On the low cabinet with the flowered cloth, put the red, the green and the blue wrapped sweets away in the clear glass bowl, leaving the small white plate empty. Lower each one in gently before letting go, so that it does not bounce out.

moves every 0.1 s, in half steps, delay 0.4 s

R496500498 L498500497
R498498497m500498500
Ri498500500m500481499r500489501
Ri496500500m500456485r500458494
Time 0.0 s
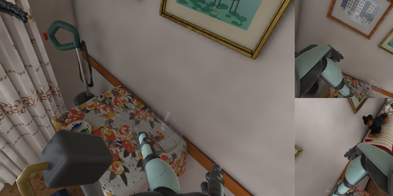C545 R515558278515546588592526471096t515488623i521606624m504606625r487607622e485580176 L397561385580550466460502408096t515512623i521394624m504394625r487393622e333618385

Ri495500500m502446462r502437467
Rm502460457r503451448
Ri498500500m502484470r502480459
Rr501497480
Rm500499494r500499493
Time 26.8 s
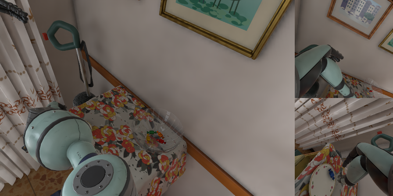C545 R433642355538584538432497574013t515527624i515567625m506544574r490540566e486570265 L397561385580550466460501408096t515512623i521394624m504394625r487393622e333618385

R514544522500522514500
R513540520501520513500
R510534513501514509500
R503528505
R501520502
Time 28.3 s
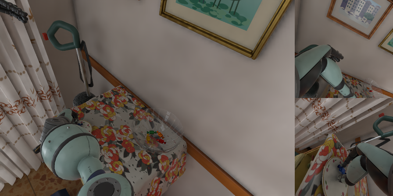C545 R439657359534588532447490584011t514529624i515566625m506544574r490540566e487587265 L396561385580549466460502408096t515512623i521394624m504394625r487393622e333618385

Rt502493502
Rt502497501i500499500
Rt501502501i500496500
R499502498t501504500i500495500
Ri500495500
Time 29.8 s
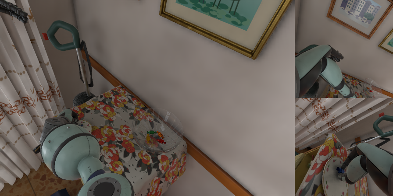C545 R439657359534588532447490584004t514533624i516559625m506544571r490540563e487587265 L397561385580550466460502408096t515512623i521394624m504394625r487393622e333618385

R502488499m500500497r500501497
R510474496t502509498i501492498m500500497r500501497
R517454494t501505499i500496499m500500497e508456490
R525436491500504500500t500504499i500496499m500500499r500501500e508440486
R537420491498516497500m500500501r500501501
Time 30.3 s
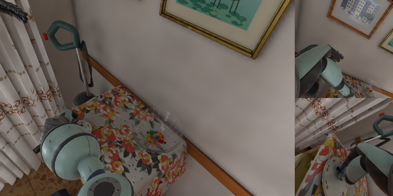C545 R439656359534589532447490584004t515533623i516559625m507544567r490541559e487586265 L397561385580550466460501408096t515512623i521394624m504394625r487393622e333618385

R548414489497528495500r500500502
R556418489496532493500
R569426486496534493500m500500501
R578438485497534492500
R587450484497534492500
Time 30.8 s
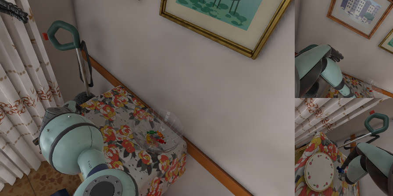C545 R448639357539588527456492590004t515533624i516559625m507544565r490542558e489571261 L397561385580549466460502408096t515512623i521394624m504394625r487393622e333618385

R594466481496534493500
R599480481496534493500
R599492481496532493500
R600496483496532493500
R600502483497534492500
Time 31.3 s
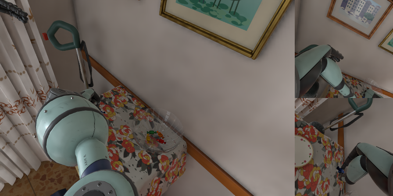C545 R470624353550586511485496599004t515533624i516560625m507544566r490542559e489560254 L397561385580549466460502408096t515512623i521394624m504394625r487393622e333618385

R599506481497534492500
R592514481496530493500t500506499i501494498
R584520483497526495500t500504500i501495499
R564526486500518496500t500505499
R545524489501510497500
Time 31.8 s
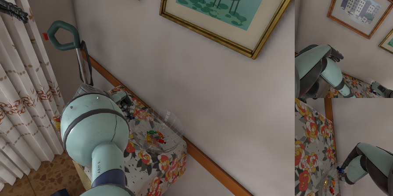C545 R498624349555583492516499599004t514533624i516560625m507544566r490542559e491560250 L397561385580550466460501408096t515512623i521394624m504394625r487393622e333618385

R524512492
Rt500504499
hold
hold
hold
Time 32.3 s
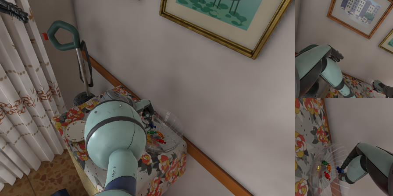C545 R514629346555581483530500595004t514533624i516560626m507544566r490542559e492564250 L397561385580550466460501408096t515512623i521394624m504394625r487393622e333618385

hold
R506524494499500498500
R515550491
R520564487
R521560489
R515554491
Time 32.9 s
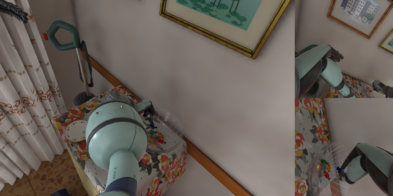C545 R514629346556581483529500596004t514533624i516560626m507544566r490542559e492565250 L397561385580550466460501408096t515512623i521394624m504394625r487393622e333618385

R509542492
R503530493
R503522493
R501516494
R501512497
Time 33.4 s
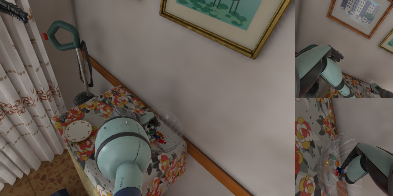C545 R519645344556581483530500596004t514533624i516560626m507544566r490542559e493573250 L397561385580550466460501408096t515512623i521394624m504394625r487393622e333618385

hold
hold
hold
hold
hold
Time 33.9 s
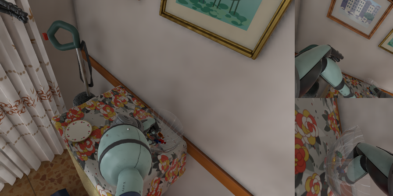C545 R520650343556581483530500596004t514533624i516560626m507544566r490542559e493576251 L397561385580550466460502408096t515512623i521394624m504394625r487393622e333618385

R498498497
hold
hold
R498500497t500502499i500498499
R498504497t501500500i500499500
Rt500499500i500501500
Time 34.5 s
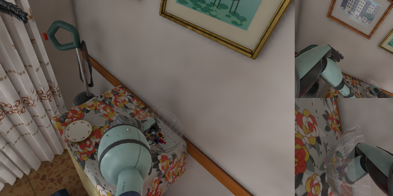C545 R520650343556581483530500596004t514533624i516560626m507544566r490542559e493576250 L397561385580550466460501408096t515512623i521394624m504394625r487393622e333618385

Ri500501500
Rt500499500i500501500
Rt500499500i500502500
Rt500495500i500505500
Ri499505500m500500502r500499503
